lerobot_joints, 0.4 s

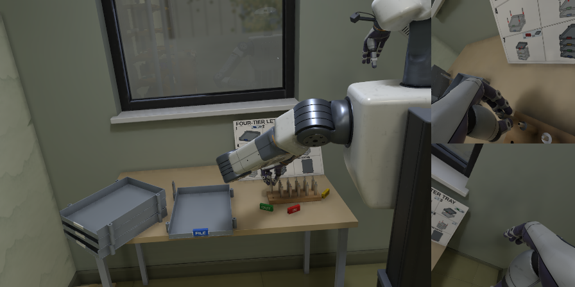R joints 95 12 -50 81 51 -112 50, 609 -47 553, 0 0 -100, 100 0 0, 96, tips 15 -12 123, 21 106 124, 4 106 125, -13 107 122, -28 104 102. L joints 37 45 -58 99 16 -96 103, 540 331 76, 2 4 -100, -51 -86 -5, 4, tips 16 -37 124, 24 -55 125, 6 -57 126, -10 -40 63, -21 -39 57. Torso joints 755. Base. Camera -737 332 761, 92 17 -36, 15 -99 -8
{"right_j1.pos": 95.2, "right_j2.pos": 12.3, "right_j3.pos": -50.3, "right_j4.pos": 80.9, "right_j5.pos": 51.4, "right_j6.pos": -111.7, "right_j7.pos": 49.8, "right_grip.pos": 100, "right_thumb_x.pos": 15.0, "right_thumb_y.pos": -12.0, "right_thumb_z.pos": 123.1, "right_index_x.pos": 21.1, "right_index_y.pos": 105.6, "right_index_z.pos": 124.2, "right_middle_x.pos": 4.0, "right_middle_y.pos": 106.2, "right_middle_z.pos": 125.3, "right_ring_x.pos": -12.5, "right_ring_y.pos": 106.7, "right_ring_z.pos": 121.6, "right_little_x.pos": -28.1, "right_little_y.pos": 104.4, "right_little_z.pos": 102.2, "left_j1.pos": 37.4, "left_j2.pos": 44.9, "left_j3.pos": -58.4, "left_j4.pos": 98.7, "left_j5.pos": 15.8, "left_j6.pos": -95.9, "left_j7.pos": 103.5, "left_grip.pos": 4, "left_thumb_x.pos": 15.7, "left_thumb_y.pos": -36.6, "left_thumb_z.pos": 124.5, "left_index_x.pos": 23.6, "left_index_y.pos": -54.6, "left_index_z.pos": 125.1, "left_middle_x.pos": 5.6, "left_middle_y.pos": -57.1, "left_middle_z.pos": 125.6, "left_ring_x.pos": -9.6, "left_ring_y.pos": -40.1, "left_ring_z.pos": 62.8, "left_little_x.pos": -20.7, "left_little_y.pos": -38.8, "left_little_z.pos": 56.6, "t1.pos": 754.7, "forward.pos": 0.0, "left.pos": 0.0, "turn_left.pos": 0.0}

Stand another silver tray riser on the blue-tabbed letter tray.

{"right_j1.pos": 95.1, "right_j2.pos": 12.3, "right_j3.pos": -50.3, "right_j4.pos": 81.0, "right_j5.pos": 51.3, "right_j6.pos": -111.7, "right_j7.pos": 49.8, "right_grip.pos": 100, "right_thumb_x.pos": 14.9, "right_thumb_y.pos": -11.9, "right_thumb_z.pos": 123.1, "right_index_x.pos": 21.1, "right_index_y.pos": 105.6, "right_index_z.pos": 124.2, "right_middle_x.pos": 3.9, "right_middle_y.pos": 106.2, "right_middle_z.pos": 125.3, "right_ring_x.pos": -12.6, "right_ring_y.pos": 106.7, "right_ring_z.pos": 121.6, "right_little_x.pos": -28.2, "right_little_y.pos": 104.3, "right_little_z.pos": 102.2, "left_j1.pos": 34.4, "left_j2.pos": 52.4, "left_j3.pos": -51.5, "left_j4.pos": 103.7, "left_j5.pos": 22.6, "left_j6.pos": -105.4, "left_j7.pos": 113.5, "left_grip.pos": 0, "left_thumb_x.pos": 15.8, "left_thumb_y.pos": -47.6, "left_thumb_z.pos": 120.5, "left_index_x.pos": 22.6, "left_index_y.pos": -49.4, "left_index_z.pos": 123.0, "left_middle_x.pos": 5.5, "left_middle_y.pos": -49.8, "left_middle_z.pos": 122.2, "left_ring_x.pos": -9.6, "left_ring_y.pos": -40.2, "left_ring_z.pos": 57.8, "left_little_x.pos": -20.6, "left_little_y.pos": -39.5, "left_little_z.pos": 52.9, "t1.pos": 755.5, "forward.pos": 0.0, "left.pos": -0.1, "turn_left.pos": 0.0}
